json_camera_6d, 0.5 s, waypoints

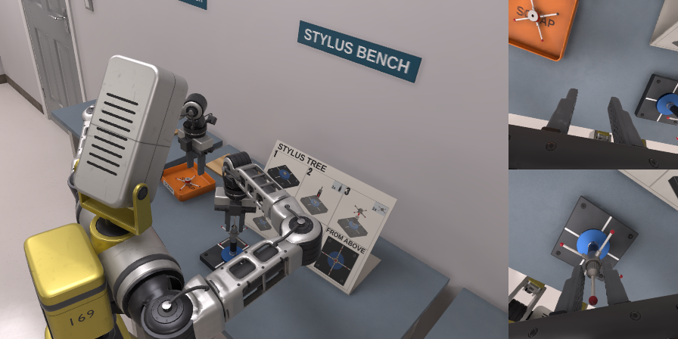R -56 161 1164, -7 82 56, 100 7 3, 25. L -183 -7 1293, -7 83 56, 71 44 -55, 42. Base. Camera 927, 7 -83 -56
{"right": {"position": [-0.056, 0.161, 1.164], "rotation": [0.013, -0.562, 0.827, 0.997, 0.065, 0.028], "gripper": 0.025}, "left": {"position": [-0.183, -0.007, 1.293], "rotation": [0.701, -0.360, 0.616, 0.710, 0.435, -0.554], "gripper": 0.042}, "base": [0.000, 0.000, 0.000]}

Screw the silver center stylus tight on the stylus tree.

{"right": {"position": [-0.056, 0.162, 1.164], "rotation": [-0.007, -0.563, 0.826, 0.998, 0.054, 0.045], "gripper": 0.000}, "left": {"position": [-0.183, -0.007, 1.293], "rotation": [0.701, -0.360, 0.616, 0.710, 0.435, -0.554], "gripper": 0.042}, "base": [0.000, 0.000, 0.000]}
